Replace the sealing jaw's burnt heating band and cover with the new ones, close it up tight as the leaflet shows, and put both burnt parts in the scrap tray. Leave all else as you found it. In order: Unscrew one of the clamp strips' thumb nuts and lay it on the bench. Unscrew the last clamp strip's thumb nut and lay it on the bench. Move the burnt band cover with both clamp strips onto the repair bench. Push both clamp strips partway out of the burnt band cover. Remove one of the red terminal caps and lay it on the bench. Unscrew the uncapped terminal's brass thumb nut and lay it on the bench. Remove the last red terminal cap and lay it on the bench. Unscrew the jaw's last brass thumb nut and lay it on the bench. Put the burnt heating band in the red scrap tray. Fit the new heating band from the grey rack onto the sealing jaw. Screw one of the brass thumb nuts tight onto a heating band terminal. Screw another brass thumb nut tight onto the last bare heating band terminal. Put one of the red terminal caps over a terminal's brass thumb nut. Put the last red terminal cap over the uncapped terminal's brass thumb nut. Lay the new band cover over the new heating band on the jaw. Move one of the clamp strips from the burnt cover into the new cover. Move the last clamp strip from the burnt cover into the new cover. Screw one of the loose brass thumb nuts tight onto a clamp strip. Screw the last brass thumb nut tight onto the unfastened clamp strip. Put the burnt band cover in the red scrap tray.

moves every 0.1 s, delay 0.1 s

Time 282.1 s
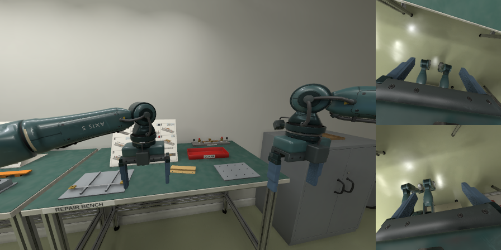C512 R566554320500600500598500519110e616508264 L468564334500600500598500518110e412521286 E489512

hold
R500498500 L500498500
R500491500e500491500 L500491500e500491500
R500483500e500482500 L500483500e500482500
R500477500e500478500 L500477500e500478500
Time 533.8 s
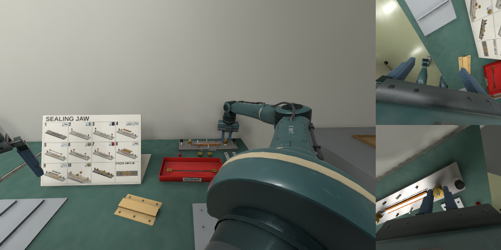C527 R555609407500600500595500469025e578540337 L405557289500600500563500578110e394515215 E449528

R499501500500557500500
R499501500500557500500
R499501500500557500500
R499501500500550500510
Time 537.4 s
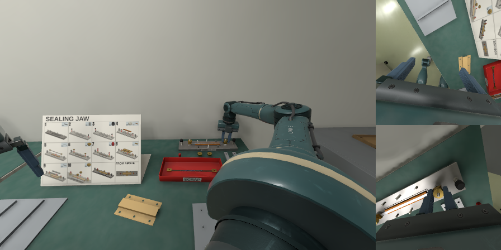C527 R555609407500600500595500468024e578540337 L405557289500600500563500578110e394515215 E449528

R499500500501557499500
R499500500500557500500
R499500500501557500500
R499500500501553500500
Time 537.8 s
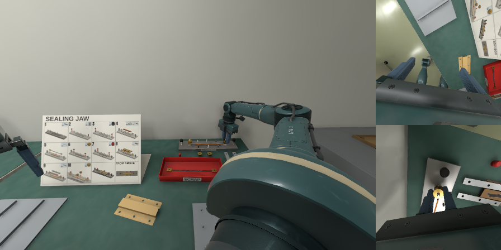C527 R555609407500600500536500407024e578540337 L405557289500600500563500578110e394515215 E449528

R499500500500533500500
R499500500500511500500
hold
hold
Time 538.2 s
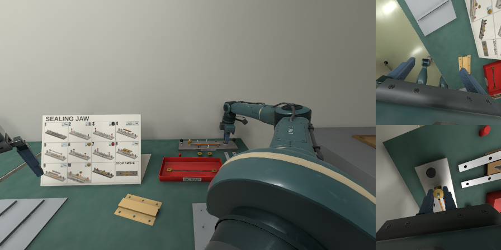C527 R555609407500600499497500400023e578540337 L405557289500600500563500578110e394515215 E449528

R499500500500475500510
R499500500500451501509
R500500500500443501500
R501500500500443500500
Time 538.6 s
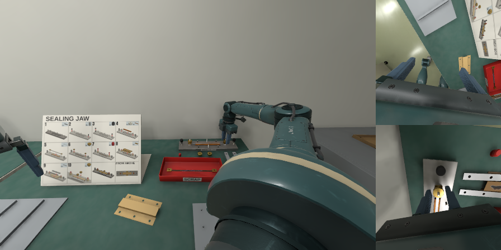C527 R555609407500600500543500410032e578540337 L405557289500600500563500578110e394515215 E449528

R500500500499443500500
R500500500499443500500
R500500500500443500500
R501500500500443500500
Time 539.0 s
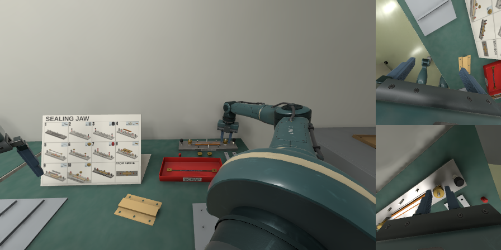C527 R555609407500600500597500475032e578540337 L405557289500600500563500578110e394515215 E449528

R500500500499443500500
R500500500499443500500
R500500500499443501500
R500500500500443501500
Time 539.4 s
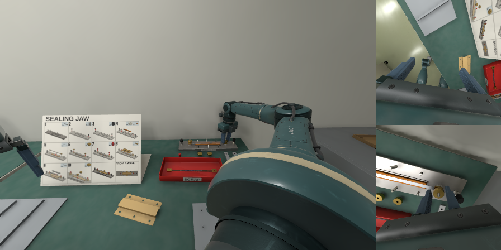C527 R555609407500600500581500559032e578540337 L405557289500600500563500578110e394515215 E449528

R500500500500443500500
R500500500500443500500
R500500500499443500500
R500500500499443500500
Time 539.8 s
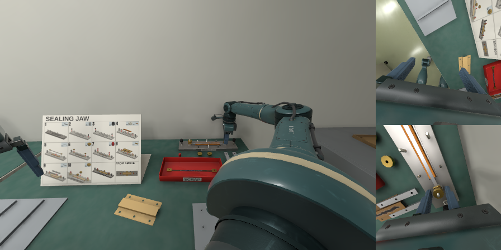C527 R555609407500600500507500600032e578540336 L405557289500600500563500578110e394515215 E449528

R500500500500443501500
R500500500500451501486
R500500500500492500500
R500500500500535499500
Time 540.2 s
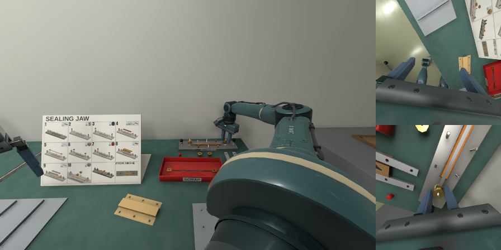C527 R555609407500600500439500579026e578540337 L405557289500600500563500578110e394515215 E449528

R500500500500554499500
R500500500501557500500
R500500500501557500500
R500500500500557499500
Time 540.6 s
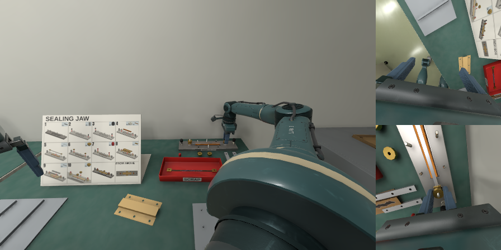C527 R555609407500600500514500599025e578540336 L405557289500600500563500578110e394515215 E449528

R500500500500557499500
R500500500501557500500
R500500500501557500500
R500500499500557499500
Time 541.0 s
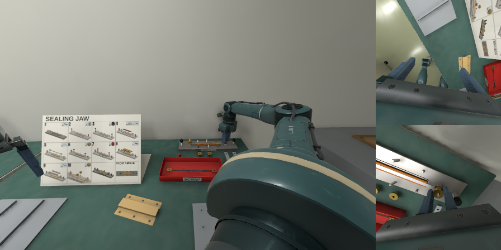C527 R555609407500600500585500553024e578540337 L405557289500600500563500578110e394515215 E449528

R500500499500557499500
R500500499500557499500
R499500499500557500500
R499500499501557500500
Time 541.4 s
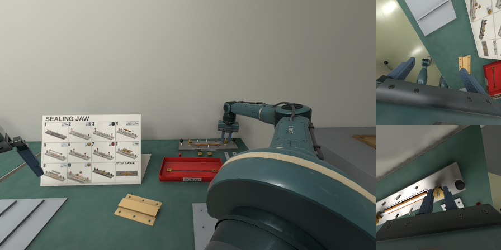C527 R555609407500600500595500468024e578540337 L405557289500600500563500578110e394515215 E449528

R499500499501557499500
R499500500500553500500
R499500500500533500500
R499500500500511500500
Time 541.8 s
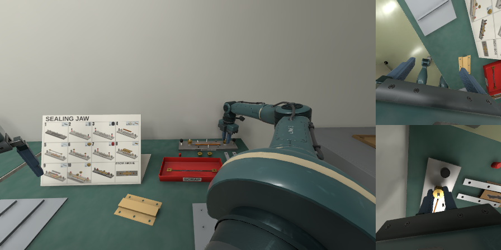C527 R555609407500600500543500410024e578539337 L405557289500600500563500578110e394515215 E449528

hold
hold
R499499500500507500500
R499498500500515500500
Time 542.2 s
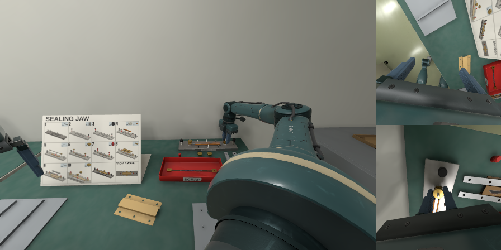C527 R555609407501600500538500408024e578540337 L405557289500600500563500578110e394515215 E449528

R499498500500517500500
R499498500500517501500
R499498500500518501500
R499498500500518500500
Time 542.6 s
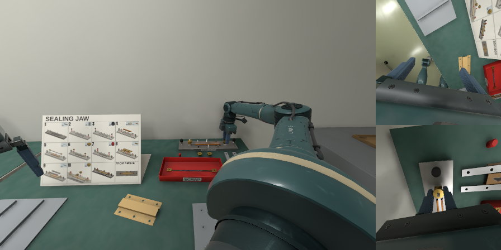C527 R555609407500600500513500401024e578539337 L405557289500600500563500578110e394515215 E449528

R499498500500518500500
R499498500501517500500
R500500500500498500500
hold
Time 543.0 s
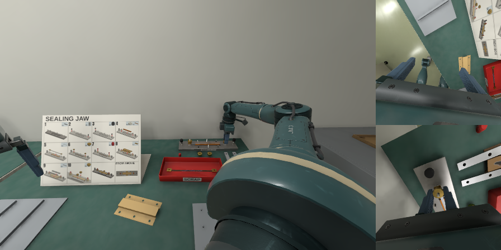C527 R555609407500600500491500400025e578539337 L405557289500600500563500578110e394515215 E449528

hold
hold
hold
R500500500500500500510
hold
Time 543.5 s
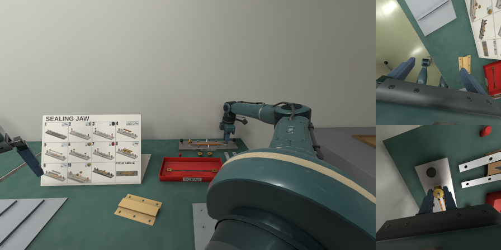C527 R555609407500600500498500400025e578540337 L405557289500600500563500578110e394515215 E449528

hold
hold
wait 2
R500492500
R501484498500500500492
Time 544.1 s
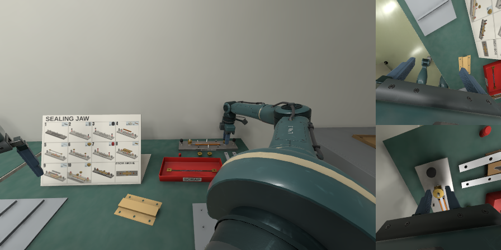C527 R555609407500600499498499400034e578540337 L405557289500600500563500578110e394515215 E449528

R506476492500501500500
R513472484
R523478472
R530490461
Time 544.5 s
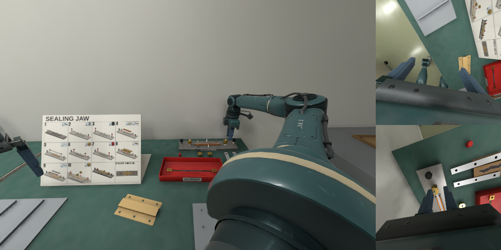C527 R559598401500600500498500400026e581531333 L405557289500600500563500578110e394515215 E449528

R533503456
R533512457500501500500
R528519464
R522522472
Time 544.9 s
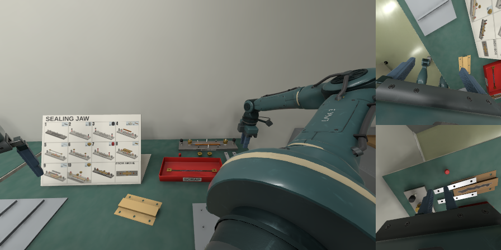C527 R574601383501600500497501400026e589515318 L405557289500600500563500578110e394515215 E449528

R514521482
R507517491
R502509497
hold
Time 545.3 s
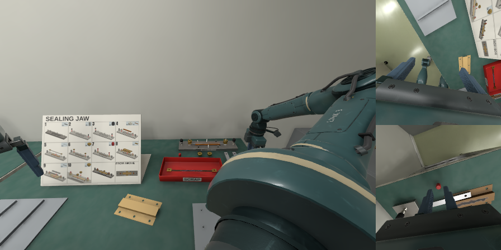C527 R579609376501600500497500400026e591514314 L405557289500600500563500578110e394515215 E449528

R500500501
hold
R500501500
R499503500500501501500
R499507500
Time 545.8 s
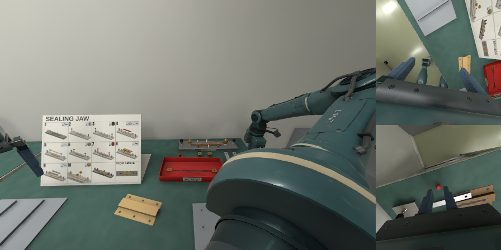C527 R579609376501600500497500400026e591514314 L405557289500600500563500578110e394515215 E449528

R500509501
R500510501
R500512500
R500512500
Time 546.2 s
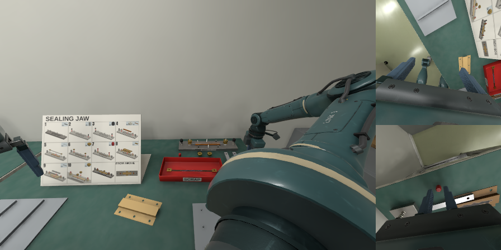C527 R579613377500600500496500400026e591516316 L405557289500600500563500578110e394515215 E449528

R500508500
R500504500
hold
hold
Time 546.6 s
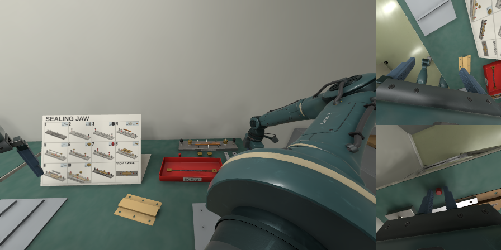C527 R579617377500600500496500400026e591518317 L405557289500600500563500578110e394515215 E449528

R500500500500499500481
hold
hold
hold
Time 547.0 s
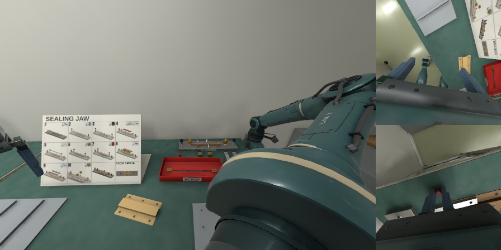C527 R579617377500600500497500400015e591518317 L405557289500600500563500578110e394515215 E449528

hold
hold
R500493500
R499484502
R494474507
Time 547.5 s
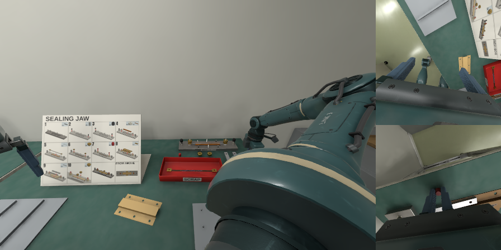C527 R579616377500600500497500400014e591517317 L405557289500600500563500578110e394515215 E449528

R489469514
R482468524
R474471533
R469479540
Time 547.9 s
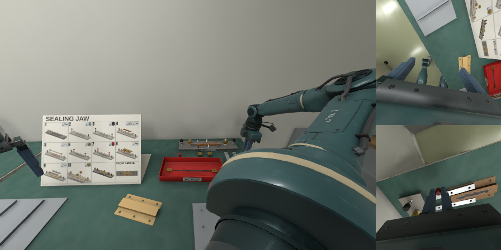C527 R574603383500600500497500400014e590515317 L405557289500600500563500578110e394515215 E449528

R468488542
R470497539
R475504533501500499500
R484509522
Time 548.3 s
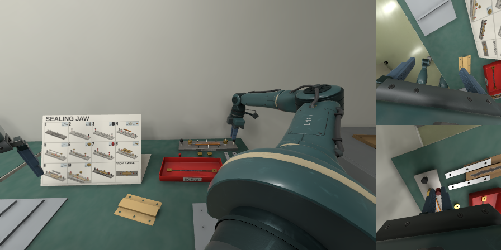C527 R560596400500600499497499400014e583527330 L405557289500600500563500578110e394515215 E449528

R491512511
R496507504
hold
hold
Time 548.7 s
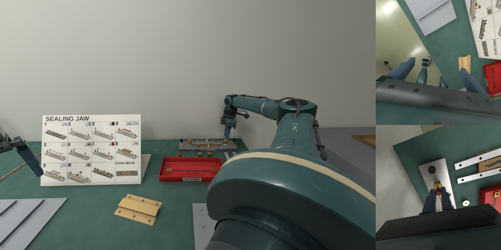C527 R555600406500600500496500400014e579536336 L405557289500600500563500578110e394515215 E449528

R500500500
R500501500
R499503500
R498506500500501501500
R498508500
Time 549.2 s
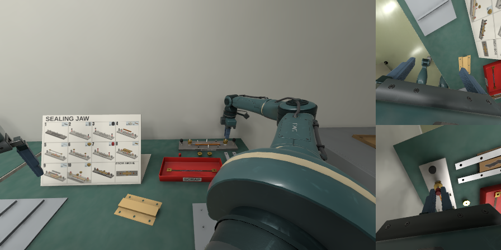C527 R555601407500600500497500400014e579536336 L405557289500600500563500578110e394515215 E449528

R499507500
R500504501
hold
hold
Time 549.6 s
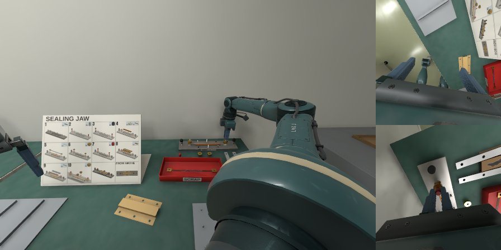C527 R555603407500600500495500400014e578537336 L405557289500600500563500578110e394515215 E449528

hold
R499503500
R499505500
R499507500
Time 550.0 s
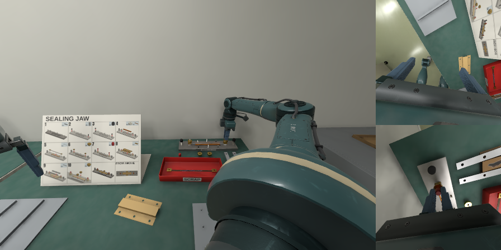C527 R555604407500600500496500400014e578537336 L405557289500600500563500578110e394515215 E449528

R499506500
R499507500
R499507500499499500500
hold
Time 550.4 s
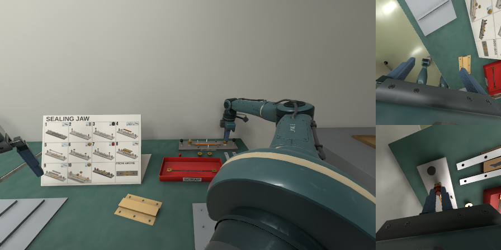C527 R555605407500600501495501400014e578537337 L405557289500600500563500578110e394515215 E449528

hold
R499502500
R499499500
R498498500
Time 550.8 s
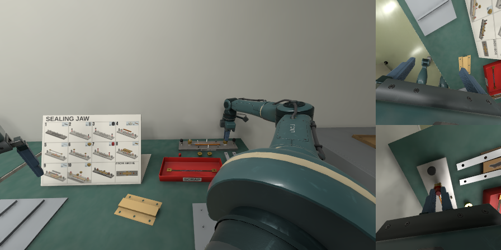C527 R555605407500600500496500400014e578538336 L405557289500600500563500578110e394515215 E449528

hold
hold
hold
R500500500500500500500
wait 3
R499500500500500500512
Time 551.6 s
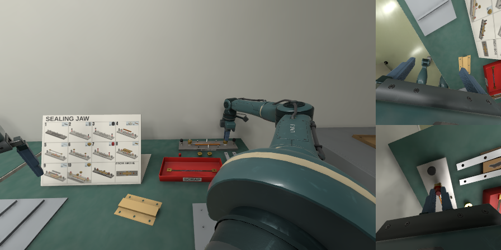C527 R555605407500600500496500400014e578538336 L405557289500600500563500578110e394515215 E449528

hold
hold
hold
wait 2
R500491500
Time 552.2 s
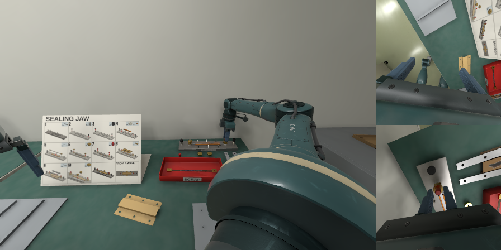C527 R555605407500600500496500400026e578538336 L405557289500600500563500578110e394515215 E449528

R496483499500499501500
R482481495500497501500
R467485490500494500500
R455490486500492499500
